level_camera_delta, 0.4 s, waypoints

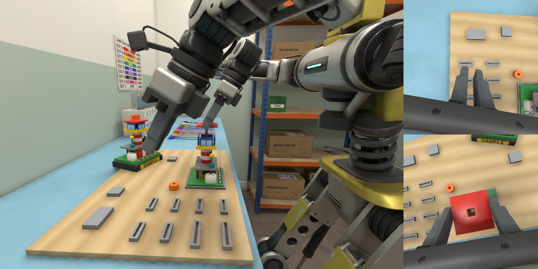R 15 90 560, -50 87 3, 6 0 100, 58. L -81 87 319, -48 87 12, 25 1 97, 10. Base. Camera 274, 0 22 98, 100 0 0

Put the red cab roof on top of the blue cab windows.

R498500500500500500490 L500500500500498501500 B500500500
